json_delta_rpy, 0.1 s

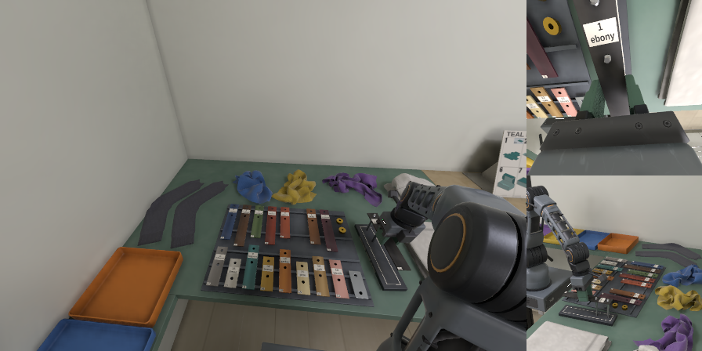R 449 -171 103, 13 1 -99, 10 -100 0, 35. Base. Camera 27 176 628, 80 9 -60, 11 -99 0

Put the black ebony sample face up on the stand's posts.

{"arm": {"position": {"x": -0.3, "y": -0.1, "z": -5.0}, "grip": 0.31}}
